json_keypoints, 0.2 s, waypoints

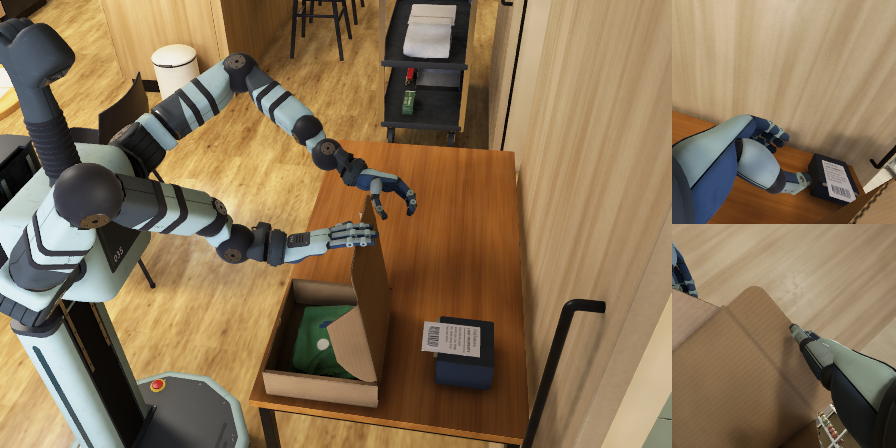R 584 -24 1086, 67 13 -73, 72 14 68, 26, tips 47 87 63, 23 122 79, 3 129 85, -15 123 80. L 657 188 1042, 45 -78 -43, -86 -51 1, 50, tips 13 -8 104, 17 -70 105, 4 -71 105, -11 -71 102. Base. Camera 753 -818 1869, -17 74 -65, 98 19 -4
{"right": {"points": [504.0, -39.5, 1174.1, 568.0, -27.3, 1070.8, 600.8, -21.0, 1102.0], "thumb": [46.5, 87.1, 63.0], "index": [22.8, 122.1, 78.7], "middle": [3.2, 128.8, 85.1], "ring": [-15.1, 122.8, 80.2]}, "left": {"points": [602.2, 281.0, 1094.0, 626.7, 169.8, 1042.4, 686.9, 205.3, 1041.7], "thumb": [12.7, -8.1, 104.4], "index": [17.5, -70.4, 105.1], "middle": [3.6, -70.6, 105.0], "ring": [-10.5, -70.7, 101.9]}, "base": [0.0, 0.0, 0.000]}

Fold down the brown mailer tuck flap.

{"right": {"points": [489.6, -39.2, 1170.0, 553.2, -26.9, 1066.5, 585.7, -20.6, 1097.0], "thumb": [46.6, 87.5, 63.2], "index": [22.8, 120.1, 80.7], "middle": [3.2, 128.5, 85.5], "ring": [-15.1, 120.2, 82.8]}, "left": {"points": [602.3, 280.9, 1094.0, 626.8, 169.8, 1042.5, 686.9, 205.2, 1041.7], "thumb": [12.3, -8.3, 104.0], "index": [17.4, -70.4, 104.7], "middle": [3.6, -70.7, 104.9], "ring": [-10.6, -70.8, 101.9]}, "base": [-0.1, 0.1, 0.000]}
